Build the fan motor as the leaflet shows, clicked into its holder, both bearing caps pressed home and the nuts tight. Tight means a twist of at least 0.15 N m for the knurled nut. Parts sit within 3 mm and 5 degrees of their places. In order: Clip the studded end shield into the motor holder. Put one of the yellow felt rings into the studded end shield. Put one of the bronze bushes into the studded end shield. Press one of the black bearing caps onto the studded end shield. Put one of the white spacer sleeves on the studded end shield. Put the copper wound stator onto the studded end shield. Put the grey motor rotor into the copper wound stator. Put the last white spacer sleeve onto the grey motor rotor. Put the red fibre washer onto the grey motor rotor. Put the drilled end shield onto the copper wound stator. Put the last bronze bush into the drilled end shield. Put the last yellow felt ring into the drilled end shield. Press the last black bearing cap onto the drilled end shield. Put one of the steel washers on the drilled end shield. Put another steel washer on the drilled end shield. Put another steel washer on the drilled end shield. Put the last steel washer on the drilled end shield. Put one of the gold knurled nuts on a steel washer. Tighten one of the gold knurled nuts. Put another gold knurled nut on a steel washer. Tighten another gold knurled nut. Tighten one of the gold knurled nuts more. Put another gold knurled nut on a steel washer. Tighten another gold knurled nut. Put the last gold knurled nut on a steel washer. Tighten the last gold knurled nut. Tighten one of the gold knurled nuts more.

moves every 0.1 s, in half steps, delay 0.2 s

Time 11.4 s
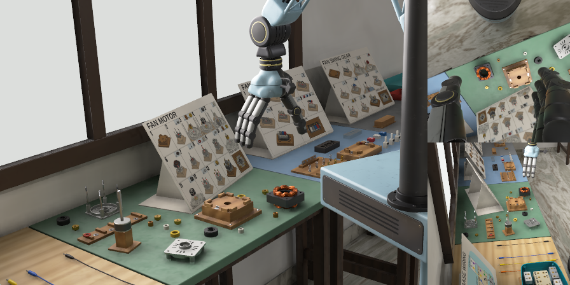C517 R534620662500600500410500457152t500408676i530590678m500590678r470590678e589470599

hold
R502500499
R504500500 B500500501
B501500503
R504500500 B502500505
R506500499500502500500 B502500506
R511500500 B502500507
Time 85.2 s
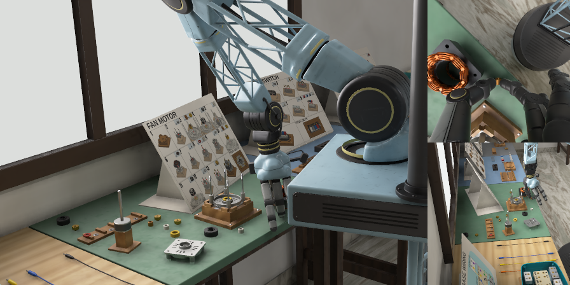C517 R538676662514599501502500400004t500483675i530604672m500511676r470600674e484514610

R502492499t500502500
R502494499t500502500
Rt500498502i500523484m500507503r500522486
hold
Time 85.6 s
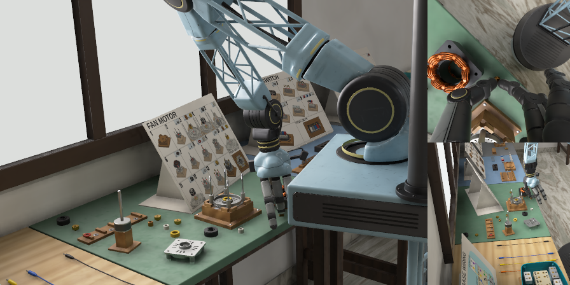C517 R538674662514599500502500400000t500485674i530600674m500508675r470600673e485513609

Rt500498501m500505502r500518487
Ri500507494r500508493
hold
hold
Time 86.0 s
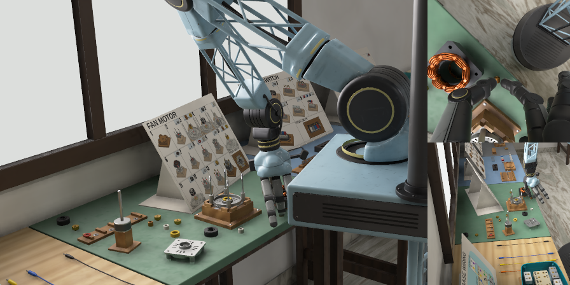C517 R538674662514599500502500400007t500484676i530622659m500514678r470622659e485513609

R500490500
R500478500
R499464498
R497456497499500503500
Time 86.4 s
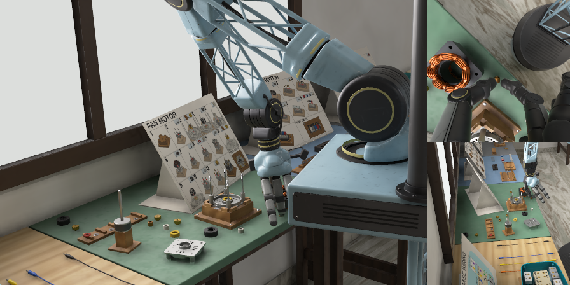C517 R538673662514599500502500400007t500484676i530624657m500514678r470624657e485511608

R495452494499496512500
R494456492499490518500
R497464493499490518500
R494476492500494513500
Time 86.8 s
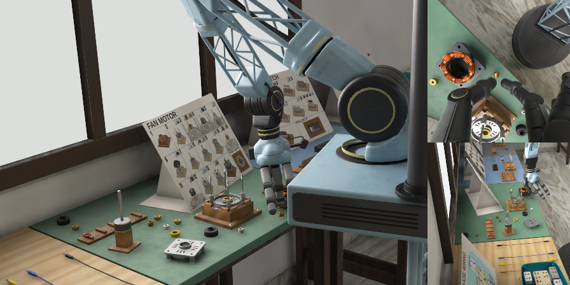C517 R537663661508600500504500400007t500483676i530624657m500514678r470625657e493500605

R496488495499498507500
R499496498
hold
hold
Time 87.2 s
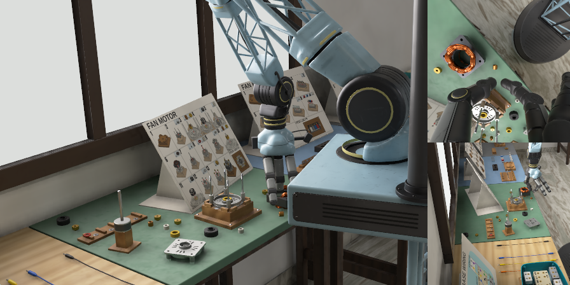C517 R536659660500600500508500400007t500483676i530624657m500514678r470625657e498494606

Rt500496502m500504502
Rt500481506m500522505
Rt500453507m500544506
Rt500438501m500560500
Rt500451498m500551496
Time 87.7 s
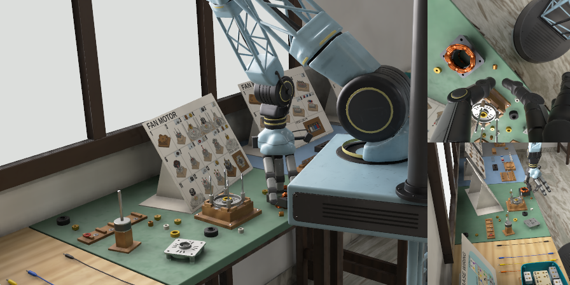C517 R536659660500600500508500400031t500473680i530624657m500528682r470625657e498494606

Rt500466493m500531494
Rt500482494m500516495
Rt500489496
Rt500493497
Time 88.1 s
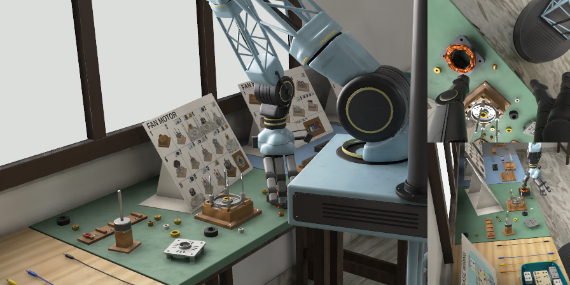C517 R536659660500600500508500400146t500416679i530624657m500585680r470625657e498494606

R499492498500498500500t500499498m500497499
R495478494500494500500t500505499m500493500
R488460488500488500500t500508499m500491500
R482444484500484500500t500509500m500491500e512462440
